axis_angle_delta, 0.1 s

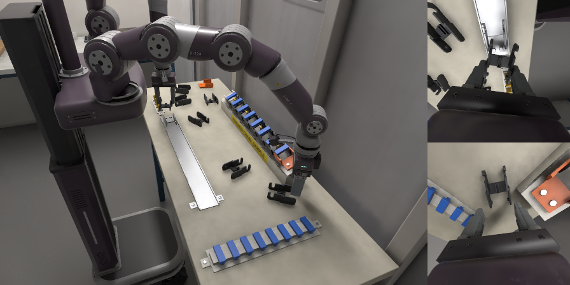R 509 -473 71, 0 0 -100, 59 81 0, 65. L 254 150 91, 0 3 -100, -94 33 1, 55. Base. Camera 50 -938 658, 30 75 -59, 93 -36 2

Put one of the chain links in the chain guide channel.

right position: 0.0 0.0 0.0
left position: -0.3 -6.0 -0.3; rotation: -0.13 0.01 0.99 12.3; gripper: 4.5
base: 0.0 0.0 0.0
